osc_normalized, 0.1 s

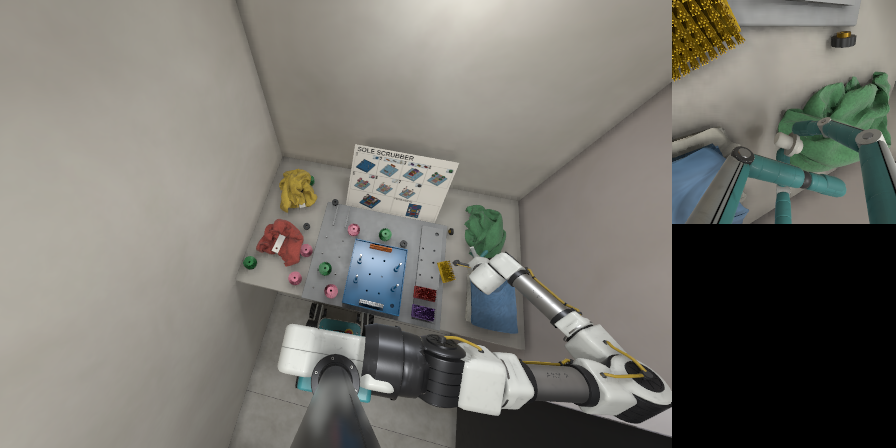R 449 -513 837, 52 -27 -81, 63 -52 58, 47, tips 0 54 154, 15 8 199, -17 9 200. Base. Camera 42 -2 1918, 40 7 -91, 16 -99 -1

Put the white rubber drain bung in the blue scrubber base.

[0.020, 0.028, 0.043, 0.064, -0.049, -0.076, 0.63, 0.000, 0.000, 0.000, 0.000, 0.000, 0.000, 0.000, 0.000, 0.000, 0.000, 0.000, 0.000]
